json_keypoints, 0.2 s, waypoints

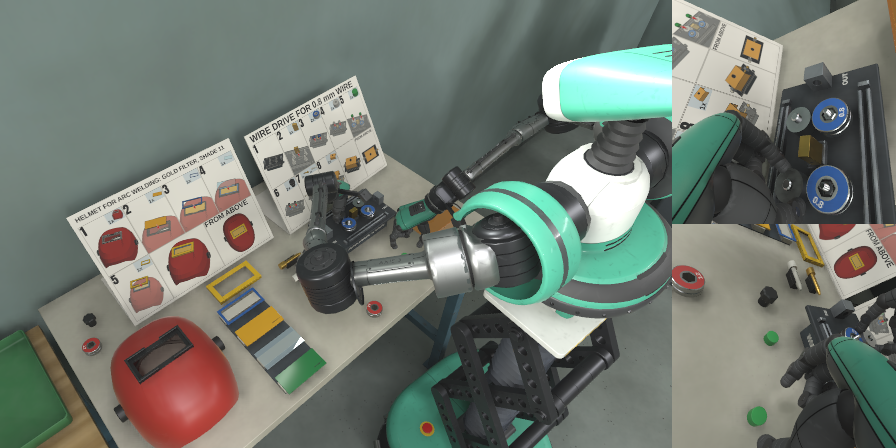R 334 84 59, -1 0 -100, 55 84 0, 32, tips 15 14 124, 15 79 125, 6 44 74, -10 40 66, -22 39 59. L 513 170 82, 0 1 -100, -59 81 0, 15, tips 15 -26 124, 15 -66 125, 6 -45 63, -10 -43 56, -22 -42 51. Base. Camera -219 730 1032, 55 -41 -73, -60 -80 0
{"right": {"points": [335.1, 83.6, 179.3, 320.2, 62.2, 59.3, 348.6, 105.5, 59.2], "thumb": [14.9, 14.5, 124.2], "index": [15.4, 78.8, 125.3], "middle": [5.9, 43.7, 74.1], "ring": [-9.8, 40.0, 65.6], "little": [-21.6, 38.6, 59.2]}, "left": {"points": [512.5, 169.2, 201.7, 502.4, 183.9, 81.8, 522.7, 156.0, 81.6], "thumb": [14.8, -26.0, 124.1], "index": [15.0, -66.2, 125.4], "middle": [6.3, -45.0, 62.8], "ring": [-10.1, -43.2, 55.8], "little": [-21.9, -41.7, 51.3]}, "base": [0.0, 0.0, 0.000]}

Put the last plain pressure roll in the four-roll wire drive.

{"right": {"points": [334.9, 83.6, 179.4, 320.1, 62.2, 59.4, 348.5, 105.6, 59.3], "thumb": [15.0, 14.0, 124.2], "index": [15.4, 78.9, 125.3], "middle": [5.8, 43.8, 73.8], "ring": [-9.9, 40.6, 65.2], "little": [-21.4, 38.6, 59.3]}, "left": {"points": [511.8, 169.9, 197.3, 506.1, 178.7, 77.4, 517.9, 162.6, 77.3], "thumb": [15.9, -40.1, 120.1], "index": [17.1, -52.6, 121.5], "middle": [6.3, -45.0, 62.7], "ring": [-10.4, -42.6, 55.9], "little": [-21.5, -41.7, 51.3]}, "base": [0.0, -0.1, 0.000]}
